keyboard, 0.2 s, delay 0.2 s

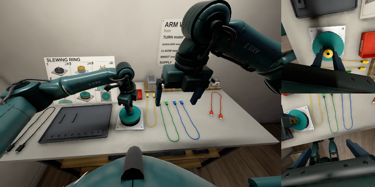R 116 228 220, 0 100 0, 100 0 6, 110. L -59 386 324, 0 100 0, 27 0 96, 29. Base. Camera 484, 0 66 75, 100 0 0

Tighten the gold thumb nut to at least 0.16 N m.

L> e5 x6
